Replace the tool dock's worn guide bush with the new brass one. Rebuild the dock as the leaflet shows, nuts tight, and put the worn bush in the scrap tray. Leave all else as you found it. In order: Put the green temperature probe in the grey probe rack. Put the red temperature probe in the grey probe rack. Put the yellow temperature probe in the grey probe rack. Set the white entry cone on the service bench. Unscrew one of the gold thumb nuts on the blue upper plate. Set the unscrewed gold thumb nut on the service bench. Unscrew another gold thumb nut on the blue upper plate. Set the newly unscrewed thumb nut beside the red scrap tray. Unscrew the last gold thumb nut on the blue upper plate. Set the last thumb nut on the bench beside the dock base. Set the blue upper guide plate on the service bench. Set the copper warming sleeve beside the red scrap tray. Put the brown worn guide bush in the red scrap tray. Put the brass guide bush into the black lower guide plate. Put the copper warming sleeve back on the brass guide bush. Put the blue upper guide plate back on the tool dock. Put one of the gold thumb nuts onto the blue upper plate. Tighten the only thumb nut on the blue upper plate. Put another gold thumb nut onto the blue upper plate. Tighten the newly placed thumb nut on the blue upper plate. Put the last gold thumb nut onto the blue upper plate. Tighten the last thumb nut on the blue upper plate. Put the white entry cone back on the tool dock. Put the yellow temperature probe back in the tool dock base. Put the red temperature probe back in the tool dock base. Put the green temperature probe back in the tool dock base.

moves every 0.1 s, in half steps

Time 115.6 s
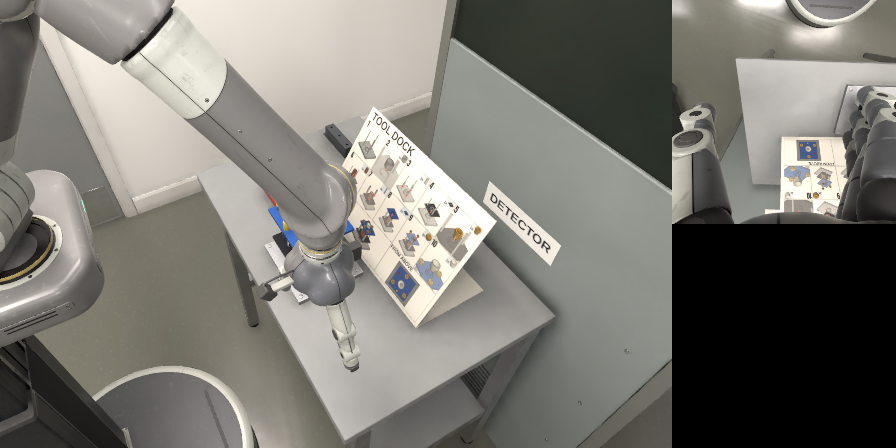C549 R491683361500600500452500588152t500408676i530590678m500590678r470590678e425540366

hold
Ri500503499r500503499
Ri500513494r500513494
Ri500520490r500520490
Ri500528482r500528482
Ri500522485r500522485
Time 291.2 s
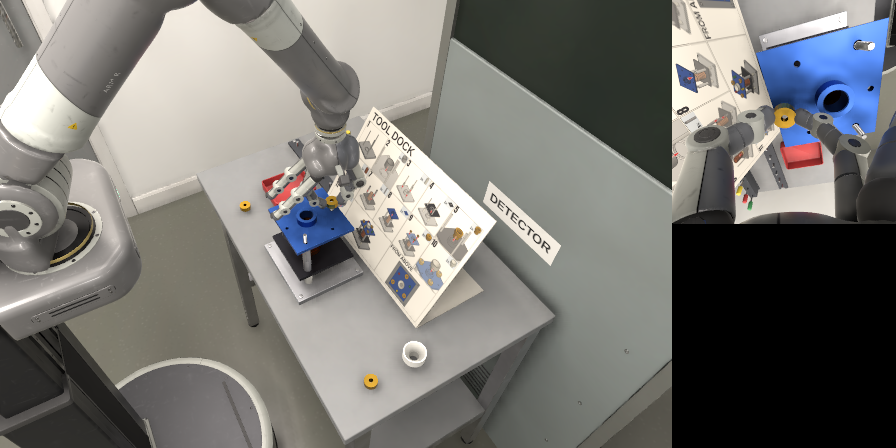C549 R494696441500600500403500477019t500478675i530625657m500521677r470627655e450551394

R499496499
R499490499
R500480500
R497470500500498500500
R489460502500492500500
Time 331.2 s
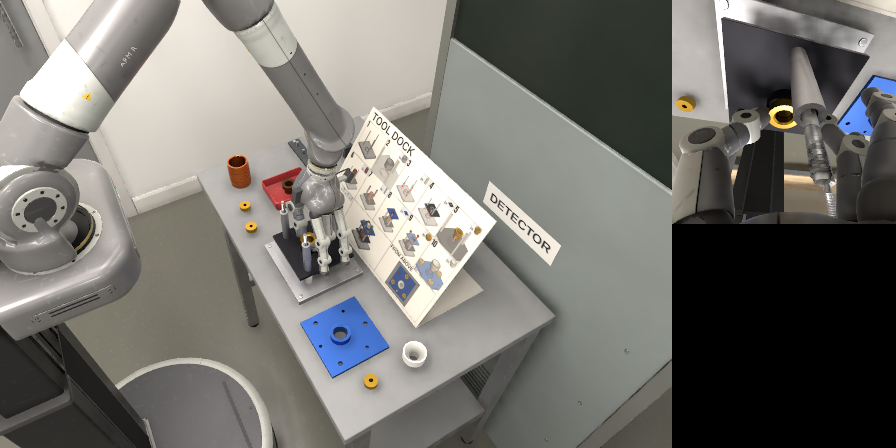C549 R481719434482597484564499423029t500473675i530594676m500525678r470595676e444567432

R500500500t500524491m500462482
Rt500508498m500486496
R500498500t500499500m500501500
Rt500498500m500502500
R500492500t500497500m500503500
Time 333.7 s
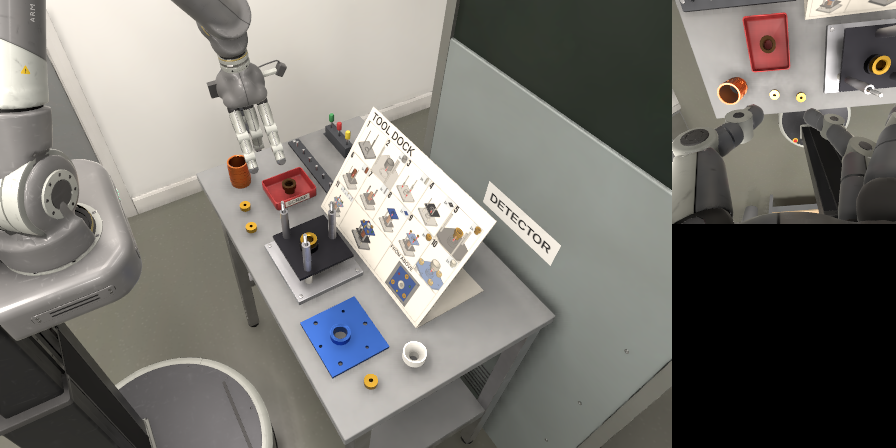C549 R448682479508600502535499406047t500464676i530622659m500534678r470625657e399541426

R443572576508514485500
R447576572508514485500
R448582568506514486500
R456584561506512486500
R463584551505510487500
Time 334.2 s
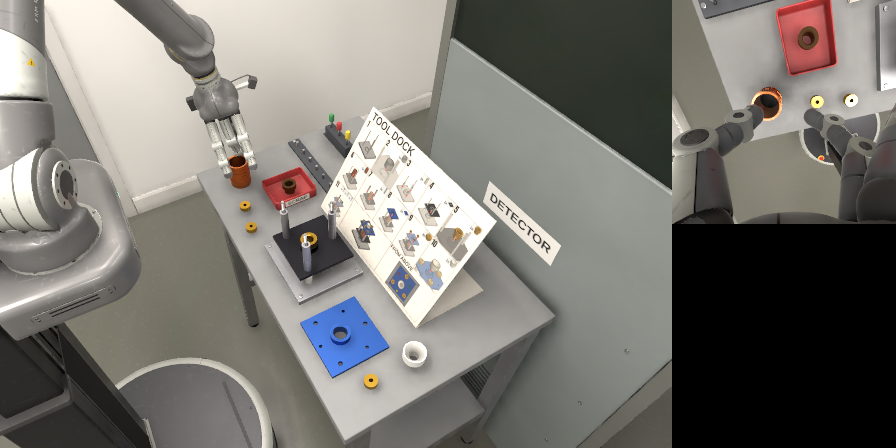C549 R433703499521598504522499402047t500464676i530622659m500534678r470625657e383557447

R476570533503506492500
R488552517
R497534506501500499500
R500520500
R500512500
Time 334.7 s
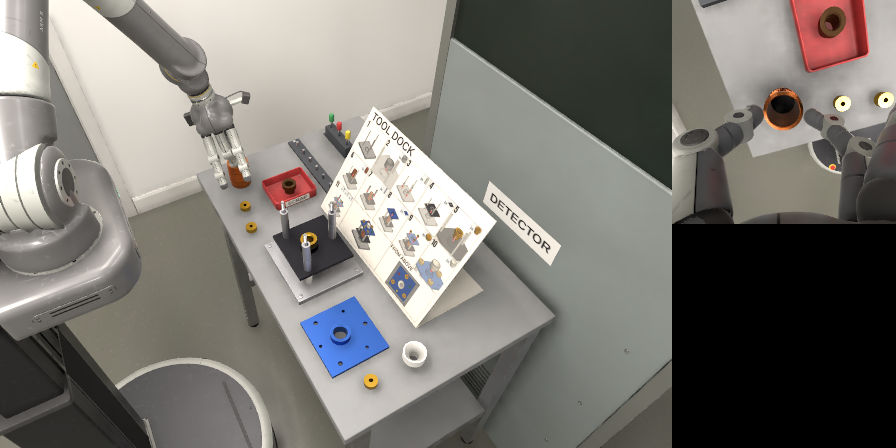C549 R430716504525597504518499402047t500464676i530622659m500534678r470625657e377568456

R500506500
R501504499
hold
hold
hold
Rt500492500m500508500
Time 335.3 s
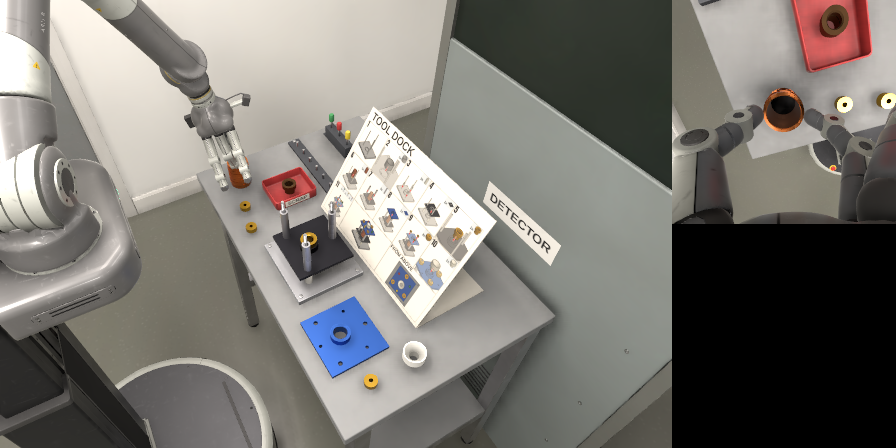C549 R430717504525597505519500402047t500464676i530622659m500534678r470625657e377569456

Rt500491500
hold
Rt500496500
Rm500502500
hold
R500506500
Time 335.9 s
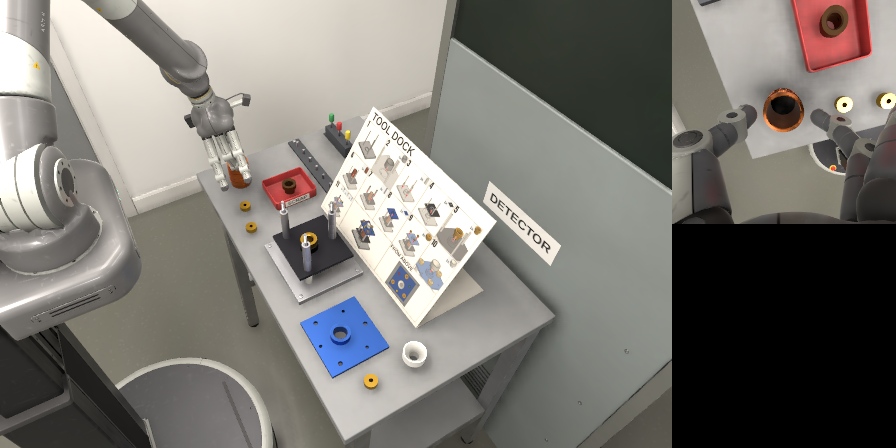C549 R430717504525597505519500402063t500456676i530622659m500542678r470625657e377569456

R500516500
R500528500
R501538499
R501540499
R500532500
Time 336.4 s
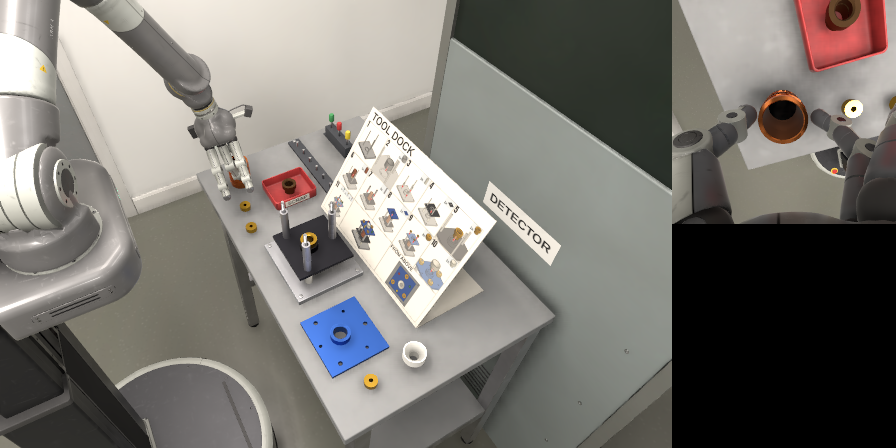C549 R430726503525597504519499402063t500456676i530622659m500542678r470625657e378575460

R500520500
R499508499
hold
hold
hold
R499498499t500505500i500502498m500495500
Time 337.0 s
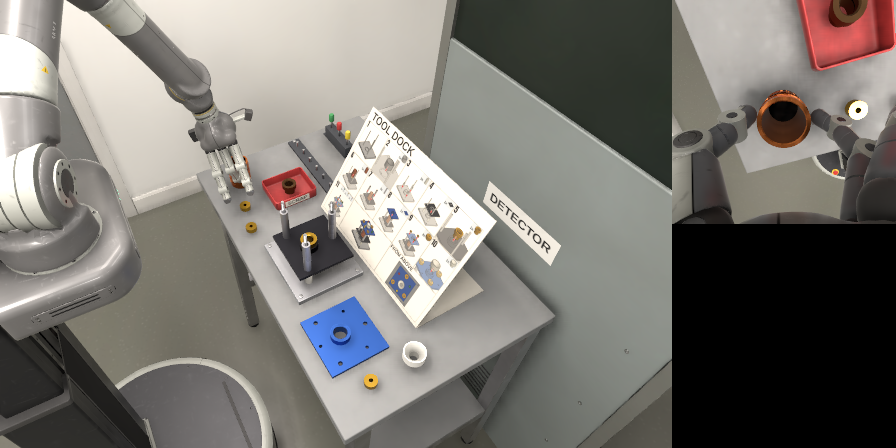C549 R430728503525597504519500402063t500456676i530622659m500542678r470625657e379577461

hold
Rt500505500m500495500
R500498500t500505500m500495500
Rt500505500m500495500
Rt500505500m500495500
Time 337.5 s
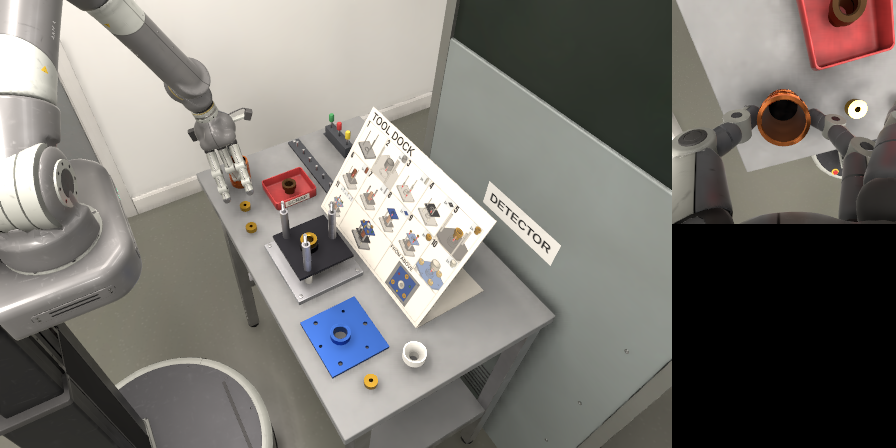C549 R430728503525597505519500402050t500462676i530621660m500535678r470625657e378576461

Rt500501500m500499500
Rt500507498i500502498m500489497r500497502
Rt500515496i500498502m500478493r500493506
Rt500520494i500494505m500470490r500493506
R500496500i500492506r500492506
R500492500t500520495i500491506m500471491r500492506
R500484500i500493505r500492506
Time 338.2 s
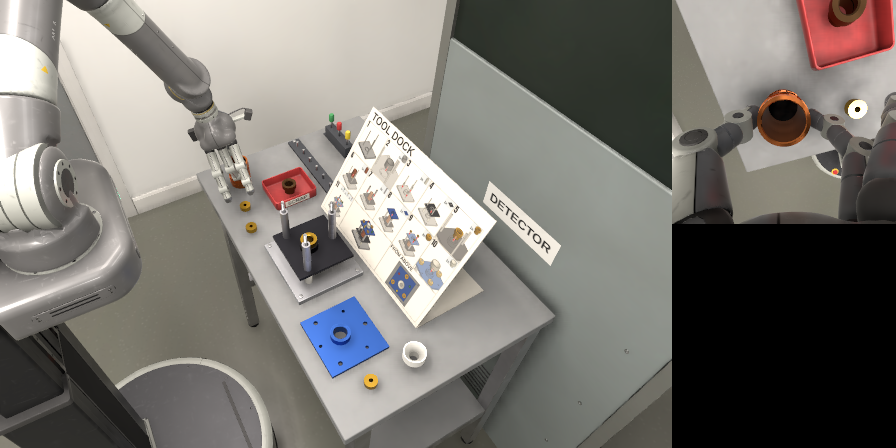C549 R430727503525597504519500402047t500463675i530613667m500534678r470615665e378576461

R500478500i500492505r500492505
R503470497i500492505m500470490r500492505
R510460493500502500500r500492505
R522450485500506500500i500495503r500492505e512462478
R533446477500510500500i500496502r500492504e519460477
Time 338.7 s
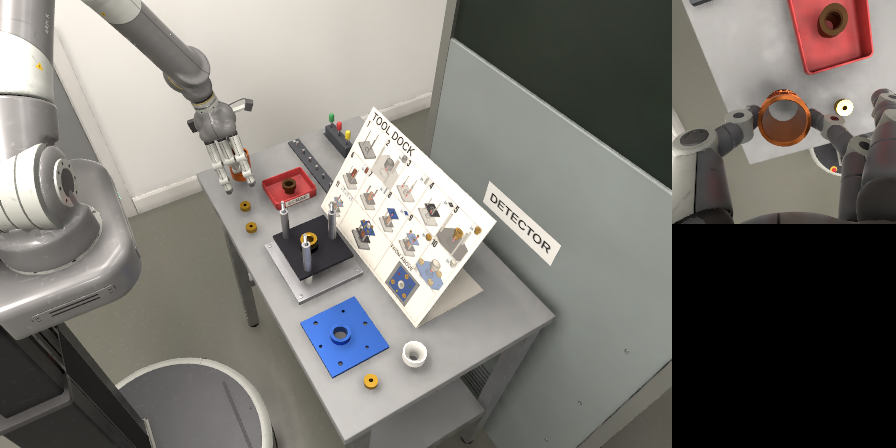C549 R432719502525597504517500401046t500464676i530603673m500534678r470603672e379570457

R545446472500512500500
R549446468500512500500
R552448462500514500500i500497501r500496501
R552450459500516500500
R552454456500516500500i500497501r500498501
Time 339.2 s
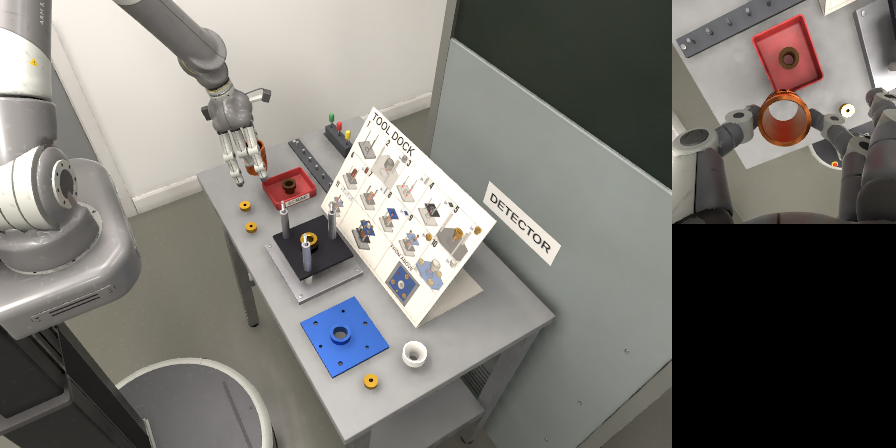C549 R445705492526597501504500400046t500464676i530598675m500534678r470595676e385559449

R552456453499516499500i500496501
R550458451499516499500
R548460449500518500500
R548462446500518500500
R547462445499518501500
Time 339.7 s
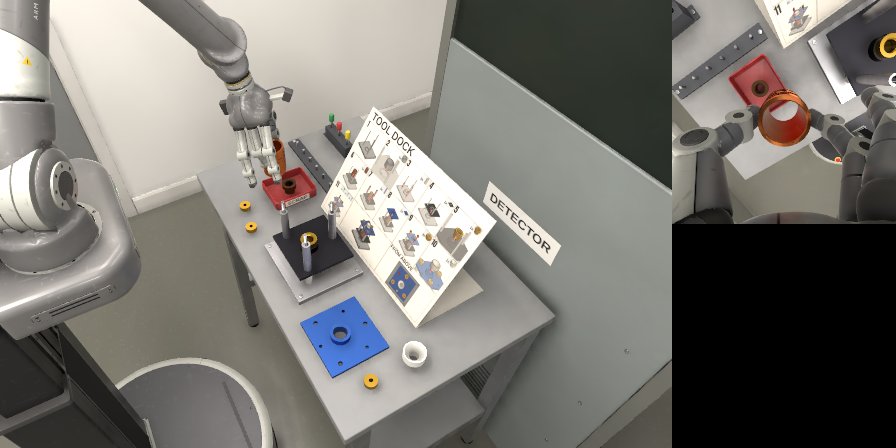C549 R459694479526597498488501401046t500464676i530594676m500534678r470595676e390552442

R544466439497518500500
R541468439499518499500e519480474
R540472435499518499500e521480472
R540474432500518500500e518484475
R535480429500518500500e516486476
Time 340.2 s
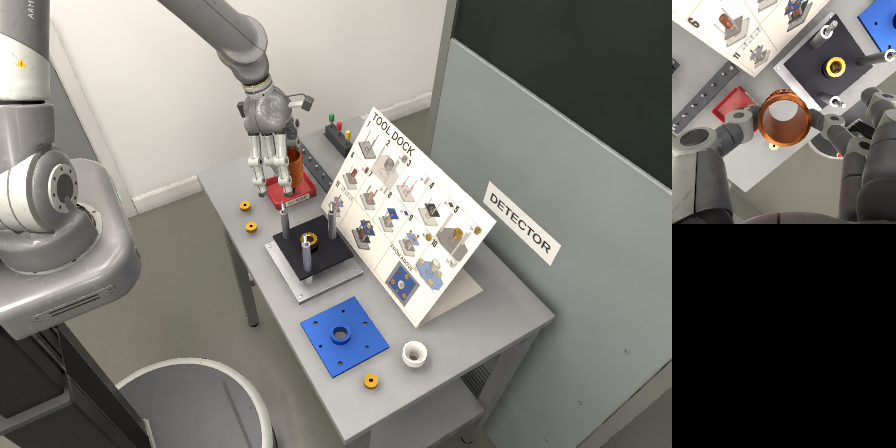C549 R471686461525597493471500404046t500464676i530594676m500534678r470595676e396546435

R529488429500520500500
R529496426499520499500
R526504426499518499500
R520518431500516500500
R513532441500514500500
